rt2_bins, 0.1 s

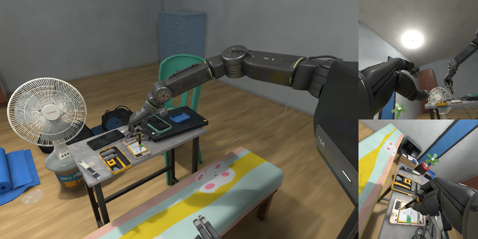R 670 -297 105, 4 -3 -100, 93 36 3, 6, tips 13 30 104, 19 48 105, 5 49 104, -8 36 46, -19 35 42. L 399 82 110, 53 -82 -19, -42 -7 -90, 41, tips 12 -13 105, 20 -66 106, 5 -66 105, -8 -34 55, -18 -33 50. Camera 416 414 602, 11 -86 -50, -99 -12 0

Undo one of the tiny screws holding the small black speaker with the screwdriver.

0 128 128 128 129 129 100 255 128 128 128 128 128 128 128 128 128 128 128 128 128 128 128 128 128 128 128 128 128 126 128 128 128 128 128 128 128 128 128 128 128 128 128 128 128
